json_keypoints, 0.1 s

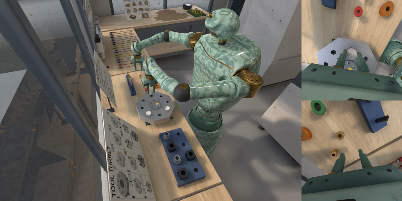R 478 -476 858, 1 0 -100, 94 -35 1, 42. L 473 -99 921, 0 0 -100, -100 0 0, 31. Base. Camera 674 628 1621, -18 -66 -73, -96 29 -3
{"right": {"points": [476.6, -476.0, 978.2, 448.7, -465.5, 857.9, 506.6, -487.2, 858.5]}, "left": {"points": [473.4, -99.2, 1041.4, 448.1, -99.3, 921.4, 498.6, -99.2, 921.4]}, "base": [0.0, 0.0, 0.000]}

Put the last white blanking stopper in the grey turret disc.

{"right": {"points": [476.4, -475.8, 978.3, 448.6, -465.2, 858.0, 506.5, -487.0, 858.6]}, "left": {"points": [473.2, -96.3, 1035.9, 452.7, -96.5, 915.9, 493.5, -96.4, 915.8]}, "base": [0.1, -0.2, 0.000]}
